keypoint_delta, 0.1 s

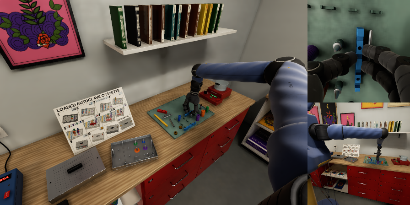R 284 724 866, -3 100 3, -60 -5 80, 5, tips 0 -14 176, 15 13 178, -15 14 178. Base. Camera 759, 0 59 81, 100 0 0

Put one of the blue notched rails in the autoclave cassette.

R499488500498500503504500495t500513494i500489496m500490496 B500500500
